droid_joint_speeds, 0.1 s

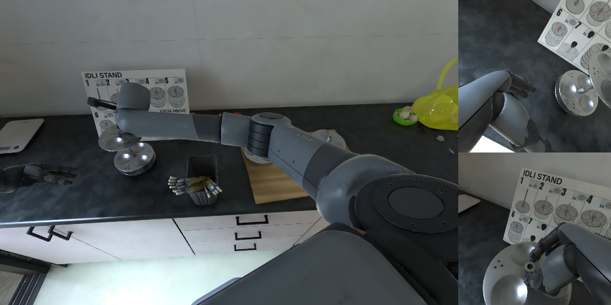R joints 63 21 -61 74 37 -57 90, 714 88 195, 4 50 -87, 98 -20 -7, 4, tips 17 31 123, 24 57 125, 6 45 63, -14 43 57. L joints 57 71 -81 66 -40 48 -160, 625 273 149, -22 -79 -57, -81 -18 56, 96, tips 17 13 122, 29 -106 123, 6 -107 125, -18 -107 121. Torso joints 754. Camera 119 -34 654, 57 -28 -77, -44 -90 0

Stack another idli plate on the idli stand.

[-0.02, -0.05, -0.02, -0.09, -0.03, 0.07, -0.01, 1.00, 0.000, 0.000, 0.000, 0.000, 0.000, 0.000, 0.000, 0.000, 0.000, 0.000, 0.000, 0.000, 0.00, 0.00, 0.00, 0.01, 0.00, 0.00, 0.00, 0.00, 0.000, 0.000, 0.000, 0.000, 0.000, 0.000, 0.000, 0.000, 0.000, 0.000, 0.000, 0.000, 0.000]
